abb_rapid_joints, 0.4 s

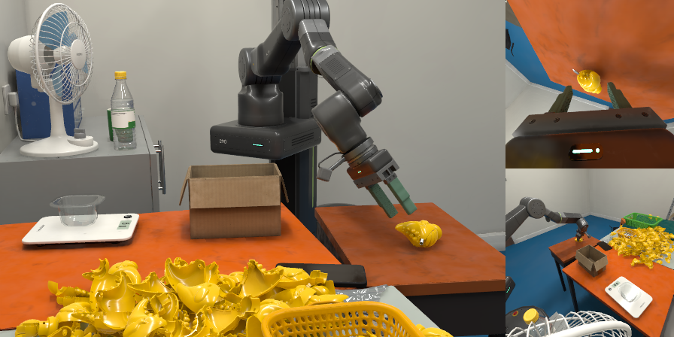R joints -47 78 29 37 57 68, 561 628 74, -15 57 -81, -63 -69 -37, 67. Torso joints 430. Camera 1663 986 425, -82 -52 -23, -53 85 -2
MoveAbsJ [-47.2,78.2,29.1,36.6,57.0,67.5], vmax, fine, tool0;
g_MoveTo 66.7;
Set_torso [430.0];

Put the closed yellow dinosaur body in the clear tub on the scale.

MoveAbsJ [-48.2,81.5,24.9,36.0,57.0,69.1], vmax, fine, tool0;
